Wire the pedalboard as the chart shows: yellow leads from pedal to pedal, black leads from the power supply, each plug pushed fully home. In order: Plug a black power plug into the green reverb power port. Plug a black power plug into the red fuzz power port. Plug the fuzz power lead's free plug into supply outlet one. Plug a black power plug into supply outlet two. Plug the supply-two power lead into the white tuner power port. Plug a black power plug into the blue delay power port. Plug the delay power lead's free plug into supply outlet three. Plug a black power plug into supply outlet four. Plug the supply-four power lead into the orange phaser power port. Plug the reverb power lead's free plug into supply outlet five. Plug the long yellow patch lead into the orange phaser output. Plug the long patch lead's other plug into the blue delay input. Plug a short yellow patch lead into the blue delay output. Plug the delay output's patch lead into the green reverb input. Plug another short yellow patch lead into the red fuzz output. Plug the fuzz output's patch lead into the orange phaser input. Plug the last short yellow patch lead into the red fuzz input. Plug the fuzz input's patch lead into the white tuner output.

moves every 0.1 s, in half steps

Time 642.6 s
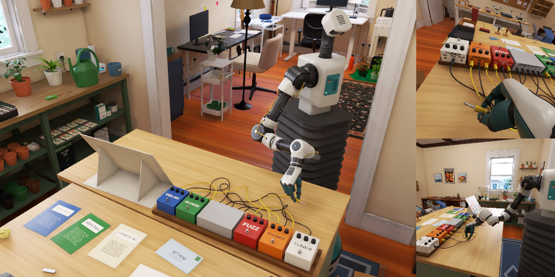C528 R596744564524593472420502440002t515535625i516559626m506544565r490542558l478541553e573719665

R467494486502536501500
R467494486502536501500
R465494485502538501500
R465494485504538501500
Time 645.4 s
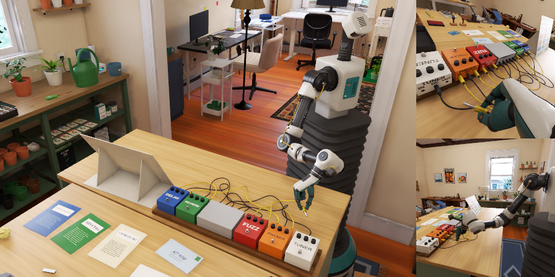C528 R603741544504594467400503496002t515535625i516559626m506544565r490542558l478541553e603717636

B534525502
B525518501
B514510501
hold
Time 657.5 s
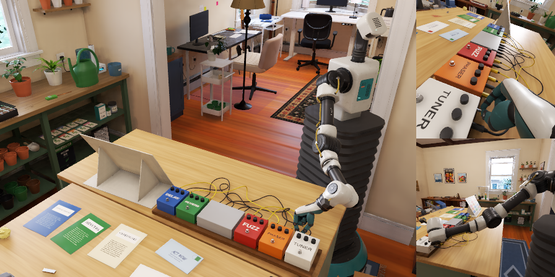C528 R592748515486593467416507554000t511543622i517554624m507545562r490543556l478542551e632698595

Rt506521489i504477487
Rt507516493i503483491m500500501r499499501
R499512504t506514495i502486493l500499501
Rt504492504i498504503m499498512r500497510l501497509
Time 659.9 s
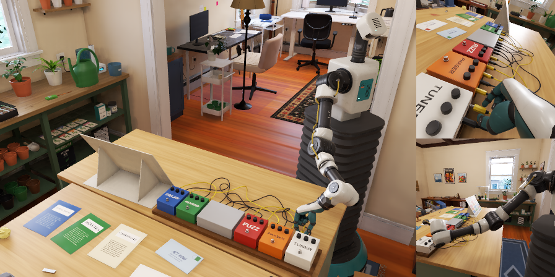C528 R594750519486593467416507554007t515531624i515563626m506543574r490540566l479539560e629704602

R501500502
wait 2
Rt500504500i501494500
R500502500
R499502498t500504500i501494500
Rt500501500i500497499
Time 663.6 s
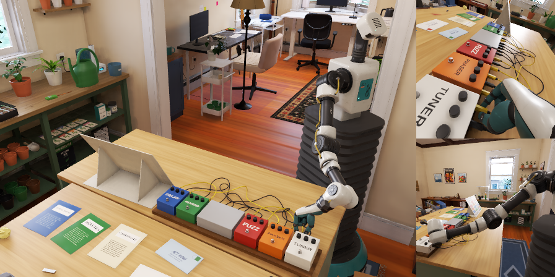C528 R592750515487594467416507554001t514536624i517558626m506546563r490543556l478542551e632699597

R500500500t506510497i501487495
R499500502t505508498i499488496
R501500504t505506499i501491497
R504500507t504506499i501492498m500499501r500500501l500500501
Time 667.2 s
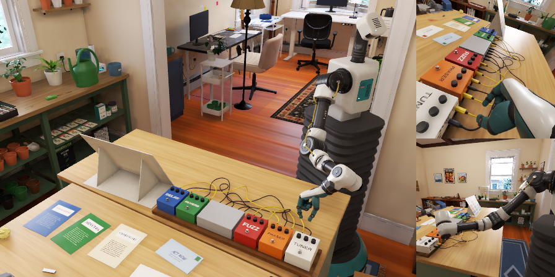C528 R598738526486593467416507553009t515530625i515564626m507543574r490540566l478539560e622707608

R508490509500492500500t500483500i500517500
R514482515500484500500t500472500i500528500
R520476518500478500500t500466499i500534498
R524468524500472500500t500474499i500525498
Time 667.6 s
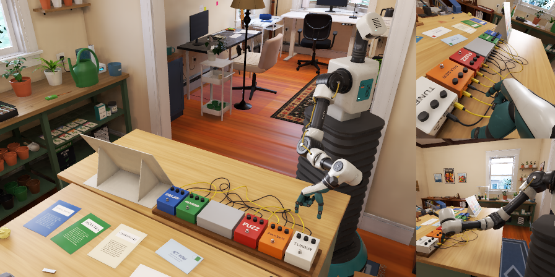C528 R601734529491593465410507543057t515498625i515597625m507543574r490540566l478539560e620709611

R528466525500470500500t500484498i500514498
R528466525500470500500
R525472522500472500500
R518480516500480500500
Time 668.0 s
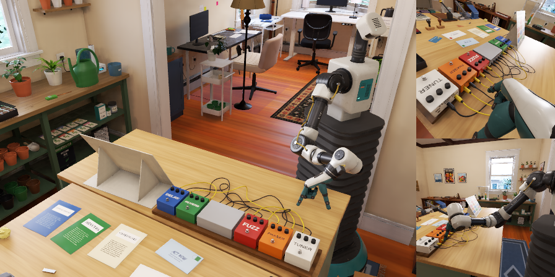C528 R606727533497593464403507525071t515488623i515605624m507543574r490540566l478539560e614710617

R512488510500488500500
R507494504
R504498501500498500500
hold
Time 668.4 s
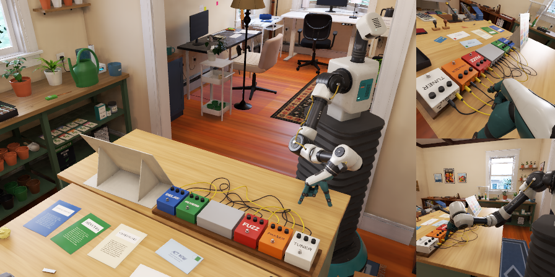C528 R607726534499593464403507521071t515488623i515605624m507543574r490540566l478539560e612710618

hold
hold
hold
hold
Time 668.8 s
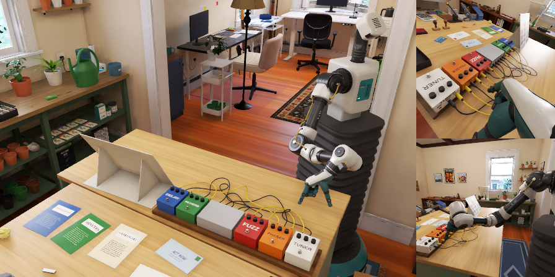C528 R607726534499593464403507521071t515488623i515605624m507543574r490540566l478539560e612710618

hold
hold
hold
hold
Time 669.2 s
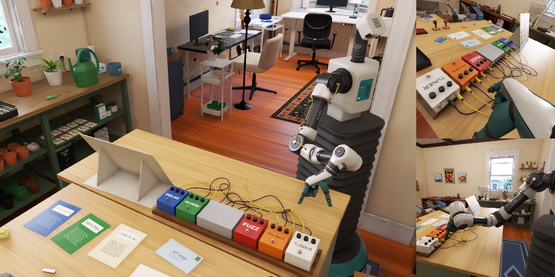C528 R607726534499593464403507521071t515488623i515605624m507543574r490540566l478539560e612710618

done
